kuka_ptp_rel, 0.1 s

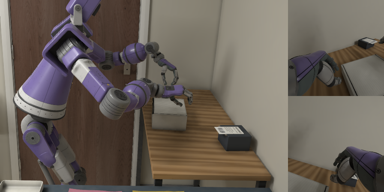R joints 68 50 -70 118 -13 -62 100, 574 -134 155, 62 21 -75, 78 -22 58, 29, tips 15 25 124, 21 69 125, 4 69 125, -12 69 122. L joints 60 40 -27 98 60 -72 29, 562 160 155, -6 -42 -91, -99 15 0, 22, tips 15 -28 124, 21 -65 125, 4 -66 126, -12 -66 122. Torso joints 475. Base. Camera 111 -1710 748, 16 93 -33, 99 -15 6

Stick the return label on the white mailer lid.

R: PTP_REL {A1 -1.05, A2 1.82, A3 -0.06, A4 -1.23, A5 -3.92, A6 2.36, A7 2.15}
L: PTP_REL {A1 -0.12, A2 -0.03, A3 -0.05, A4 -0.06, A5 -0.05, A6 0.08, A7 -0.03}
L: GRIP(21.8)
